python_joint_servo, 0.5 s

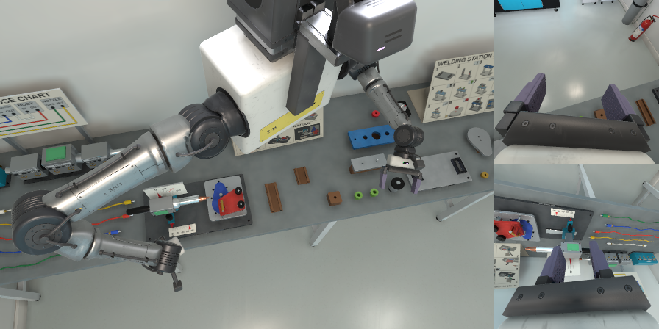R joints 29 96 -93 127 63 -54 -137, 104 -467 313, -35 -1 -94, -4 -100 2, 42. L joints -22 34 1 118 67 -46 132, 373 277 320, 59 -58 -56, -73 -69 -5, 94. Torso joints 716. Base. Camera 431 -376 1411, -35 24 -91, 58 82 -1
right.servo_j([0.499, 1.670, -1.620, 2.225, 1.093, -0.947, -2.390])
right.gripper.move(0.042)
left.servo_j([-0.392, 0.591, 0.015, 2.057, 1.165, -0.796, 2.299])
left.gripper.move(0.094)
torso.move(0.716)
base.move(0.000, 0.000, 0.000)

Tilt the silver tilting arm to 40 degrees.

right.servo_j([0.500, 1.668, -1.620, 2.226, 1.090, -0.948, -2.386])
left.servo_j([-0.390, 0.592, 0.016, 2.056, 1.167, -0.797, 2.298])
base.move(-0.032, -0.071, 0.095)
